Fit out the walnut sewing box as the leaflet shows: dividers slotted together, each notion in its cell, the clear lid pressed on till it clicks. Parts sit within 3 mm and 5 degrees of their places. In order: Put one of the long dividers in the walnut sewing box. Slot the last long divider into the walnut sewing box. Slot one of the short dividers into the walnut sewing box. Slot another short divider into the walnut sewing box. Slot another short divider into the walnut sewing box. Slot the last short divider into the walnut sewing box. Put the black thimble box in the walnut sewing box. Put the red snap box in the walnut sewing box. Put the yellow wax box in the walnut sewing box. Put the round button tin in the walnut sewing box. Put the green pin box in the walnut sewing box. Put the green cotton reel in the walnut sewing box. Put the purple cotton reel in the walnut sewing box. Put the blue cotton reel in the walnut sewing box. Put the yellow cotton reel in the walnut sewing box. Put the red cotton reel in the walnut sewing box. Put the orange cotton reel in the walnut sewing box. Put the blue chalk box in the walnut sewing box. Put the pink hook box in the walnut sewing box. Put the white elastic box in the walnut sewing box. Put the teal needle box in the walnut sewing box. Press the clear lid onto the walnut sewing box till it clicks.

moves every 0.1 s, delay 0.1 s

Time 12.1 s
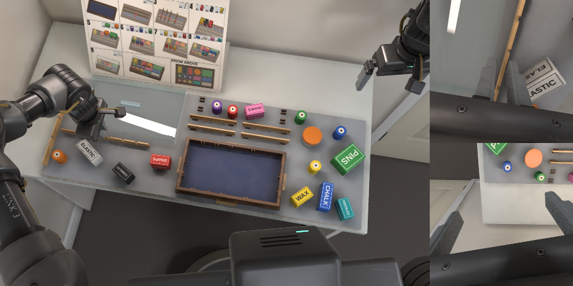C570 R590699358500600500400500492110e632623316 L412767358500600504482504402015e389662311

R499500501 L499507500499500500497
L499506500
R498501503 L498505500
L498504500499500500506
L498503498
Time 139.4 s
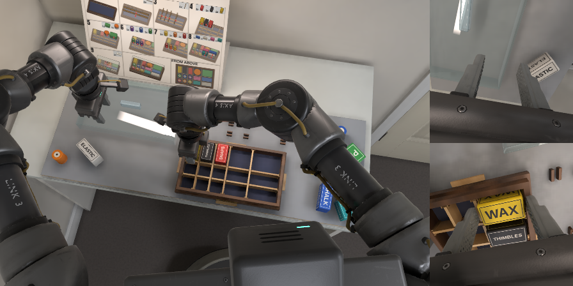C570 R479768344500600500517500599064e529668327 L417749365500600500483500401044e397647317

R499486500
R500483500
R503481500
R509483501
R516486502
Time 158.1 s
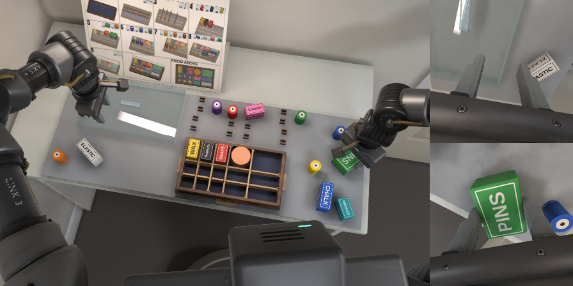C570 R589768338500600500439500580054e633660322 L418749365500600500483500401044e397646317

R499479500
R499477500
R497478499500501500500
R494480499500503500500
R486484499500506500500
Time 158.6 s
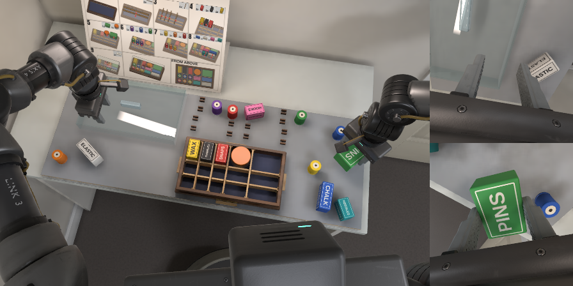C570 R588758338500600500440500580054e635653321 L417749365500600500483500401044e397646317

R477489499499509500500
R467494498499513500500e473496519 Le501500500
R461498498500515500500
R459499497500516500500
R458499497500517500500
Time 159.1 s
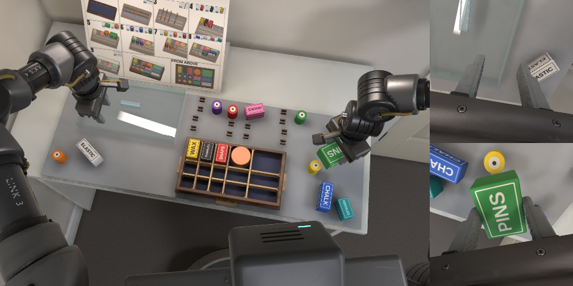C570 R573754337500600500458500591054e625651328 L417749365500600500483500401044e397646317

R458499497500517500500
R458500498500517500500
R458500498500517500500
R458500498500517500500
R457500498500517500500e458502511
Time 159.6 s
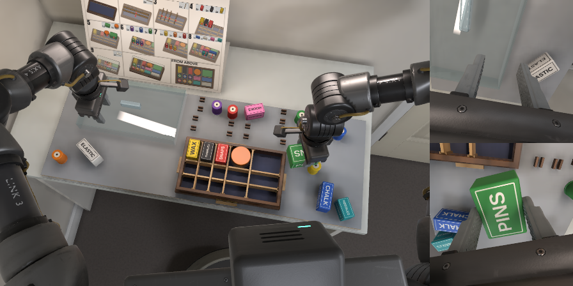C570 R551754336500600500488500599054e605653337 L417749365500600500483500401044e397646317

R459500498500517500500
R464501499501515500500
R469503498501512501500
R480506499500508501500
R489509499500505500500
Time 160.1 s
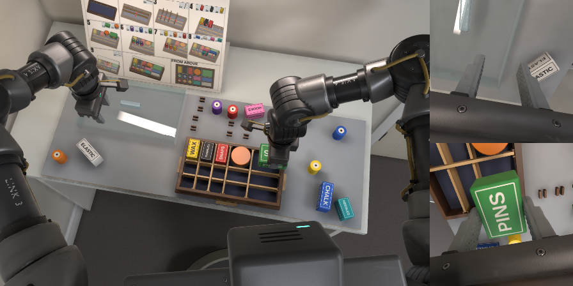C570 R532755335500600500514500599054e586656341 L417749365500600500483500401044e397646317

R496511500
R499510500
R500508500
R500505500
hold
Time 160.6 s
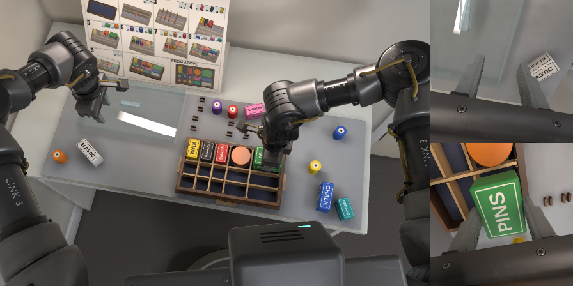C570 R530760335500600500517500599054e583660341 L417749365500600500483500401044e397646317

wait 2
R500500500
R500501500
R500503500
R501505500
R501506500
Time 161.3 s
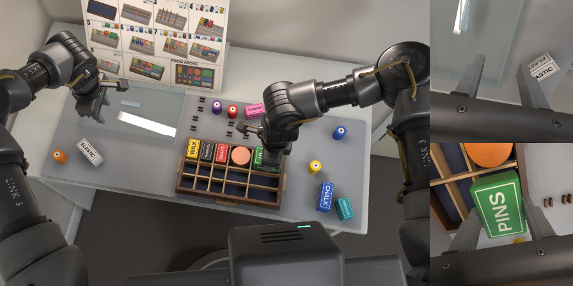C570 R530761335500600500517500599054e583661341 L417749365500600500483500401044e397646317

R500507500
R500508500
R500509500
R500509500
R500508500
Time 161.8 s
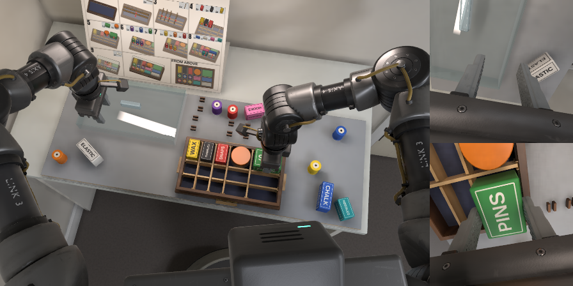C570 R530765335500600500517500599054e582664340 L417749365500600500483500401044e397646317

R500507500
R500506500
R500504500
R500502500
R500501500
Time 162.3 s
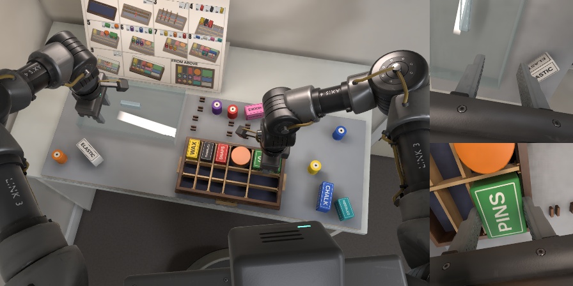C570 R530768335500600500517500599054e582667340 L417749365500600500483500401044e397646317

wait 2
R500501500500500500515
R500501500500500500510
hold
R500500500
hold
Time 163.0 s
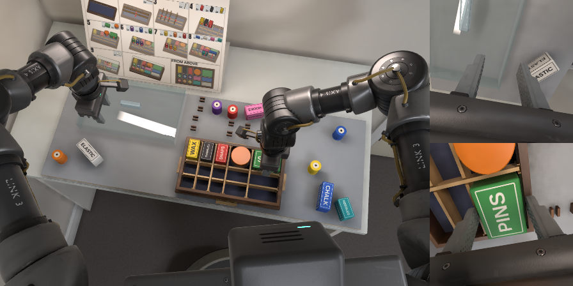C570 R530768335500600500517500599064e582667340 L417749365500600500483500401044e397646317

hold
R500498500
R500495500
R500490500
R500487499
R501483499500501500500
R501481500
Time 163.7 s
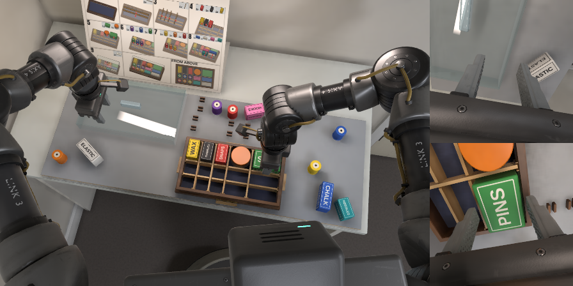C570 R530764335500600500517500599064e582665340 L417749365500600500483500401044e397646317

R502482502500503500500
R504486504499506500503
R506491508499510500500
R508495511500513500496
R510498513500516500500
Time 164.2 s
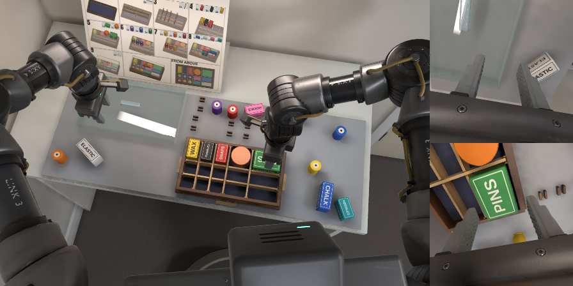C570 R532757338500600500528500596067e585659340 L417749365500600500483500401044e397646317

R511499514500517500500
R511500514500518500500
R511500514500518500497e508498499
R511500514500518500500
R511500514500518500500
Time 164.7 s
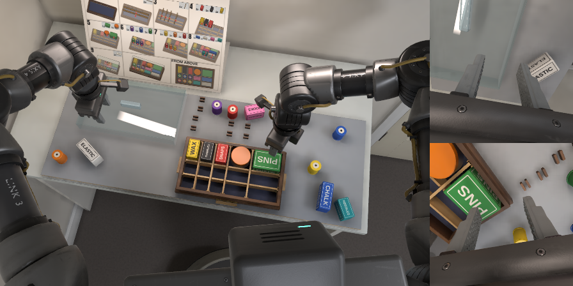C570 R538757345500600500556500583057e591659340 L417749365500600500483500401044e397646317

R511500513500518500500
R510500514500517500497
R510500514501517500500
R511500514501518500500
R511500514500518500500
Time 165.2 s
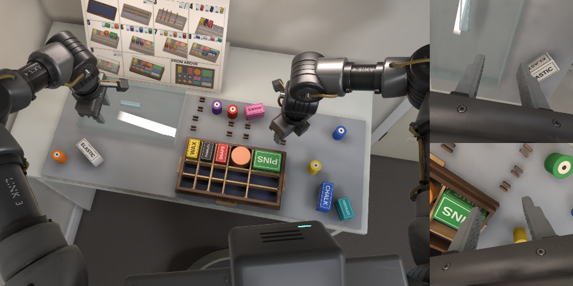C570 R543757352500600500579500561054e595660339 L417749365500600500483500401044e397646317

R511500515500518500497
R511500514500518500500
R511500514500518500500
R511500514500518500500
R511500513500517500496
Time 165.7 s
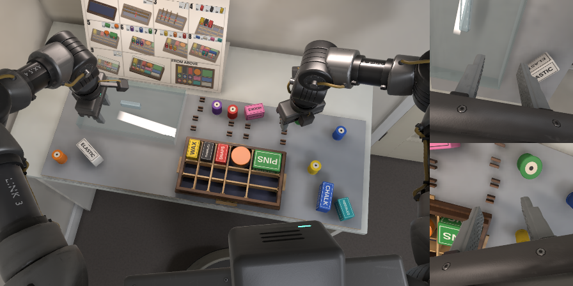C570 R549757360500600500595501532051e599661338 L417749365500600500483500401044e397646317

R511500513500518500500
R511500514500518499500
R511500514500518499500
R510500513500517500500
R509501512501515500500
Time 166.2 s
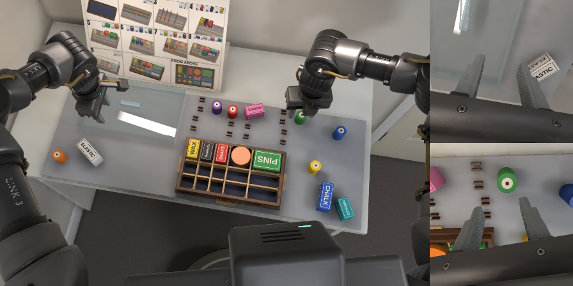C570 R555757367500600499600500500047e601662338 L417749365500600500483500401044e397646317

R507503511501513500503
R505507507500509500500
R503510504500505500500
R502512501
R501511501500501500495
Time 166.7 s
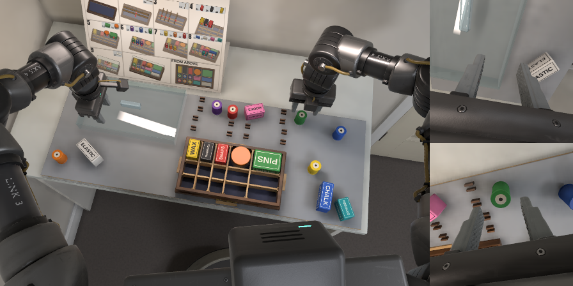C570 R558760371500600500599500483050e601665337 L417749365500600500483500401044e397646317

R500508500500500500500
R500505500
hold
hold
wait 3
R500502499
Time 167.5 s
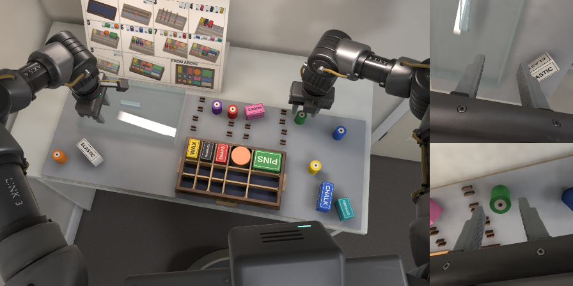C570 R558763371500600500599500483045e600667337 L417749365500600500483500401044e397646317

R499504499
R499507499
R499509500
R500511500
R500510500
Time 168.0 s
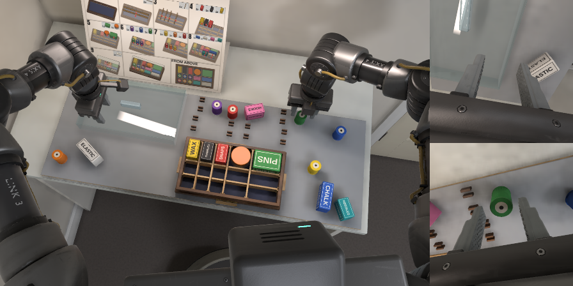C570 R557766371500600500599500483045e599669337 L417749365500600500483500401044e397646317

R500508499
R500505499
R500503500
hold
hold
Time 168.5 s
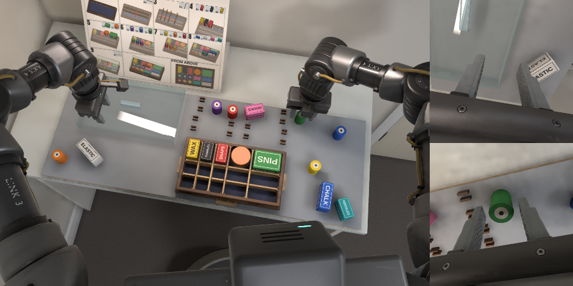C570 R557770371500600500599500483045e598671337 L417749365500600500483500401044e397646317

hold
R500500499500500500496
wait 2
R500499500500500500496
hold
R500500500500500500496
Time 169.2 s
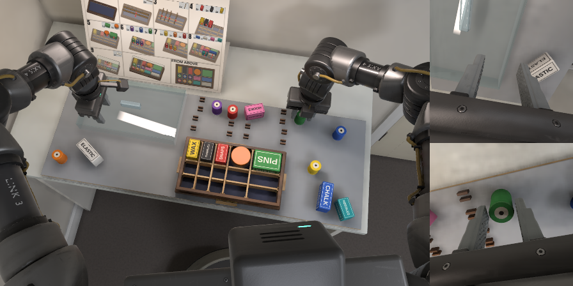C570 R557770371500600500599500483037e598671337 L417749365500600500483500401044e397646317

hold
R500500500500500500496
hold
R500500500500500500496
hold
R500500500500500500496
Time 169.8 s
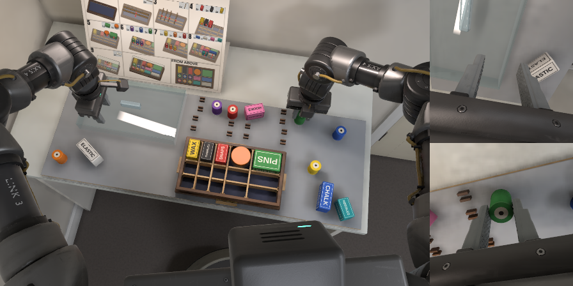C570 R557770371500600500599500483030e598671337 L417749365500600500483500401044e397646317

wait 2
R500497500
R500494500
R500489500
R500484499
R501480499e505484501
